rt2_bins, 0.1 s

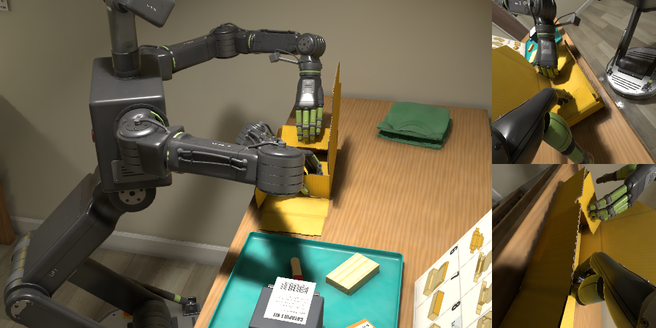R 440 -105 860, 41 -36 -84, 69 72 3, 0, tips 14 39 124, 21 50 125, 5 53 125, -12 56 121, -27 57 109. L 492 133 921, 9 15 -98, 32 93 18, 96, tips 15 16 120, 21 -109 122, 4 -110 123, -12 -111 119, -28 -108 100. Base. Camera 67 -1422 1732, 14 85 -50, 98 -17 -2

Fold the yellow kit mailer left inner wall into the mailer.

0 128 128 128 128 128 128 255 128 128 128 128 128 128 128 128 128 128 128 128 128 128 128 128 128 128 128 128 128 0 128 128 128 128 128 128 128 128 128 128 128 128 128 128 128 128 128 128
